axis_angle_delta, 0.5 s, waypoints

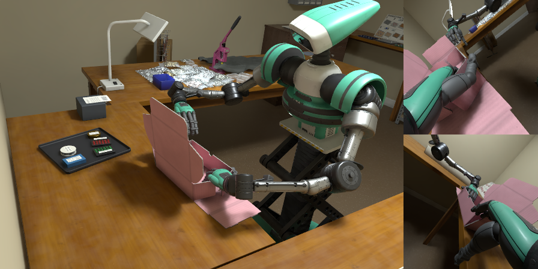R 485 -204 880, 7 49 -87, 13 86 49, 96, tips 16 -12 123, 21 106 124, 4 106 125, -13 106 122, -28 102 104. L 530 120 816, -7 -36 -93, 7 93 -37, 0, tips 70 -92 67, 20 -96 126, 10 -98 124, -13 -97 122, -33 -90 109. Base. Camera 1093 914 1525, -45 -77 -46, -88 47 8

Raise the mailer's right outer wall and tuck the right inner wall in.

right position: 1.3 -0.9 -0.2; rotation: -0.02 0.00 1.00 13.5; thumb: -0.1 0.0 0.0; index: 0.0 0.0 0.0; middle: 0.0 0.0 0.0; ring: 0.0 0.1 0.0; little: 0.2 0.1 -0.1
left position: 0.0 0.2 -1.4; rotation: 0.79 0.59 -0.17 2.5; gripper: 0.0; thumb: -1.0 -0.4 0.0; index: -0.1 0.5 0.1; middle: 0.2 1.2 0.2; ring: 0.0 -0.1 0.0; little: 0.0 -0.2 -0.1
base: 0.0 0.0 0.0
